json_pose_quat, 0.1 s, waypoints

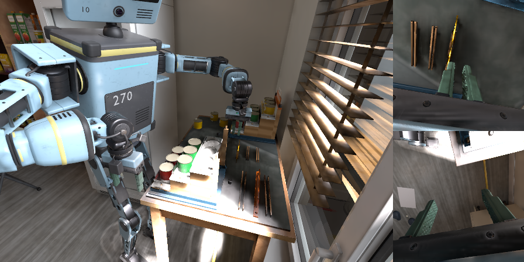R 298 -247 109, 0 1 -100, 97 25 0, 77. L 481 250 127, 1 -1 -100, -97 -25 0, 14. Base. Camera 720 -542 551, -44 77 -46, 86 51 2
{"right": {"position": [0.298, -0.247, 0.109], "rotation": [0.002, -0.613, -0.790, -0.003], "gripper": 0.077}, "left": {"position": [0.481, 0.250, 0.127], "rotation": [0.001, 0.790, -0.613, 0.006], "gripper": 0.014}, "base": [0.000, 0.000, 0.000]}

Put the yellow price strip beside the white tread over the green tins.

{"right": {"position": [0.298, -0.247, 0.108], "rotation": [0.003, -0.613, -0.790, -0.002]}, "left": {"position": [0.486, 0.289, 0.089], "rotation": [0.004, 0.791, -0.612, 0.000]}}
